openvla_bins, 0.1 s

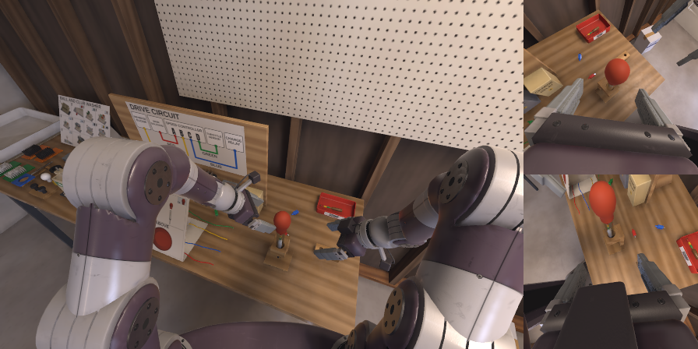R 189 191 654, -53 33 78, 53 -59 61, 94. L 7 123 687, 62 39 69, 34 66 -67, 94. Base. Camera 882, 0 -72 -70

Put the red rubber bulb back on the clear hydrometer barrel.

128 128 128 128 128 128 255 115 126 127 128 128 128 255 128 128 128
